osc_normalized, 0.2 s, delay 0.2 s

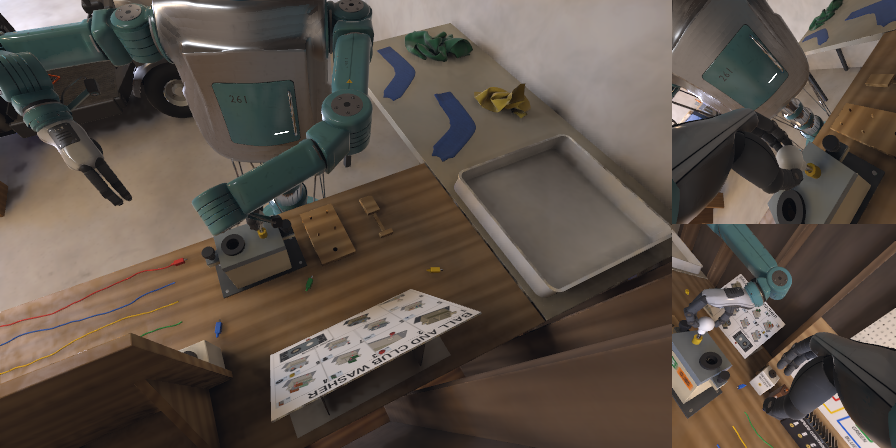R 421 -241 373, 17 12 -98, 80 56 21, 46, tips 15 16 124, 24 77 125, 7 78 126. L 415 -2 241, -1 -1 -100, 100 4 -1, 33, tips 16 -23 124, 24 -70 125, 6 -71 125. Base. Camera 816 161 863, -51 3 -86, 6 100 0

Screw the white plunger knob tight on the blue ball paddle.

[0.000, 0.000, 0.000, 0.000, 0.000, 0.000, 0.03, 0.000, 0.000, 0.000, 0.000, 0.000, 0.000, 0.000, 0.000, 0.000, 0.000, 0.000, 0.000, 0.000, 0.000, 0.000, 0.61, 0.000, 0.000, 0.000, 0.005, -0.009, -0.001, 0.000, 0.000, 0.000, 0.000, 0.000, 0.000]
